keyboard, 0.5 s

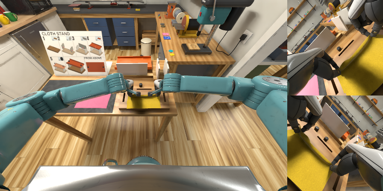R 82 464 360, 0 100 -1, -13 1 99, 0, tips 15 39 123, 17 52 123, 7 45 63. L -79 465 361, 0 100 -1, -11 -1 -99, 0, tips 15 -37 124, 17 -52 124, 6 -45 63. Base. Head 0 53. Camera 520, 0 80 60, 100 0 0

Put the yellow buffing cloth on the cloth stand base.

R> d1 f6 w27 thumb -1 -8 2 index -1 9 2 middle -1 -1 3 L> d1 f7 w27 thumb -1 9 3 index -2 -10 3 middle 0 1 4
